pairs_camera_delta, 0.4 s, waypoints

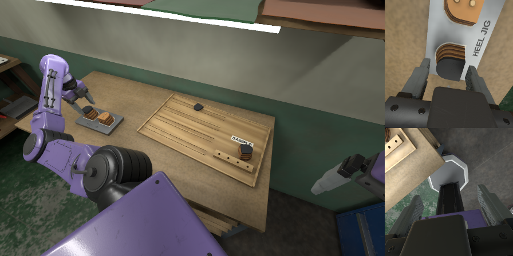R 254 130 241, 0 63 78, 64 59 -48, 94. L -512 -103 749, 2 60 80, -36 75 -55, 62. Base. Head 50 51. Camera 597, 0 -63 -78

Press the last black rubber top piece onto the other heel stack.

R: position x=+1 y=+0 z=+0 | L: position x=+168 y=-22 z=+6 rotation rx=-0.5 ry=-11.5 rz=-13.8 grip=-1 | base forward=+0 left=+0 turn_left=+0.0
